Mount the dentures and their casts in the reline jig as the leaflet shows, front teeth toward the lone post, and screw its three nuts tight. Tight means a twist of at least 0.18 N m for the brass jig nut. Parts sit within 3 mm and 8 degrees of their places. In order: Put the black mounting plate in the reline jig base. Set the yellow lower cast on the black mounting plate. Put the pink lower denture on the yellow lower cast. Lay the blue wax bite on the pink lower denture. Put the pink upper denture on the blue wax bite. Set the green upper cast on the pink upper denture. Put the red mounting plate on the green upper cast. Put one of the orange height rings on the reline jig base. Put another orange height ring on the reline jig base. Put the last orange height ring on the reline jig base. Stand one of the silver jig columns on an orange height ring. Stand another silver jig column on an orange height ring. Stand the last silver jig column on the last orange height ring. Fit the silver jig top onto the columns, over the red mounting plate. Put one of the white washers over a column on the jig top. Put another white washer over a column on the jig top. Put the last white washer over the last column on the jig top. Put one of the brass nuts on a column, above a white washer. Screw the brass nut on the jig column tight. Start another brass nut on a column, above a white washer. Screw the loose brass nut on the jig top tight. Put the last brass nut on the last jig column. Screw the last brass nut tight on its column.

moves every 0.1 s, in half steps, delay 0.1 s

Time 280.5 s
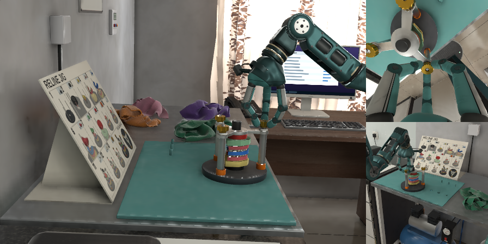C513 R553560523500600500597500523021t500482652i517510652m484509652e628535524

hold
hold
R500502500502502500500t500507497i491495496m510494495
Rt500499500i499500500m501500500
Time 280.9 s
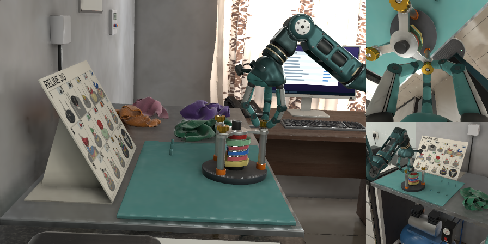C513 R553560523500600500598500520021t500482652i517510652m484509652e628535523

R498502502500502500500i501500500m499500500
Rt500498500i501501500m499501500
R500504500t500498500i502501500m499501500
R502506500500492500500t500497500i503501500m498501500
